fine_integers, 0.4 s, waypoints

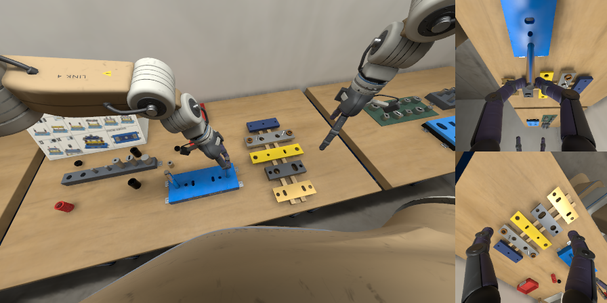R 329 -404 235, 0 0 -100, -70 71 0, 126, tips 0 -74 146, 0 74 147. L 338 -74 164, -1 -41 -91, 100 0 -1, 12, tips 0 14 145, 0 -15 146. Base. Head -13 56. Camera 88 -19 599, 54 -12 -83, -23 -97 0
32873,-40409,23450,-11966,29044,48,12610,0,-7442,14610,0,7372,14671,33810,-7421,16449,19973,19952,-4378,1166,0,1350,14516,0,-1476,14593,0,0,0,-2288,9829

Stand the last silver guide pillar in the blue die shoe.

32892,-40410,23441,-11968,29049,30,12610,0,-7436,14613,0,7360,14675,33815,-7427,15459,19962,19952,-4384,41,0,550,14216,0,-176,14092,3,-22,-1,-2288,9829
